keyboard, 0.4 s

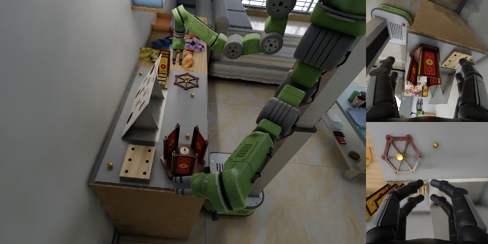R 19 617 1040, 0 100 -1, -6 -1 -100, 12, tips 19 -14 146, 18 14 146, -18 14 147, -18 -14 146. L 101 616 298, -10 87 49, -98 0 -20, 126, tips 18 74 147, 18 -74 147, -18 -74 147, -18 74 147. Base. Camera 1645, 6 74 67, 100 -8 0

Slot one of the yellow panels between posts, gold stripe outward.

R> a17 f9 w85
